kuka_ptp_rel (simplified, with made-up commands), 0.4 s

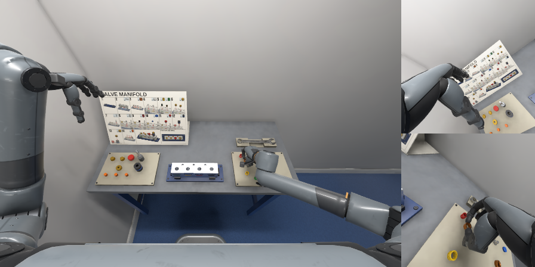R joints 15 59 -61 103 4 -44 76, 503 -241 46, 0 0 -100, 100 0 0, 4, tips 16 31 107, 25 58 109, 6 44 64, -13 42 57. L joints 16 43 15 132 46 -109 22, 491 355 437, 0 0 -100, -100 0 0, 96, tips 17 13 122, 29 -106 123, 6 -107 125, -18 -107 121. Torso joints 868. Base. Head 0 52. Camera 126 -1 752, 62 0 -78, 0 -100 0

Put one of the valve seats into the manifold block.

R: PTP_REL {A1 2.25, A2 -7.50, A3 -3.07, A4 6.19, A5 -3.47, A6 -13.60, A7 1.91}
R: GRIP(0.0)
L: PTP_REL {A1 0.02, A2 0.00, A3 -0.09, A4 0.15, A5 -0.04, A6 -0.08, A7 0.13}
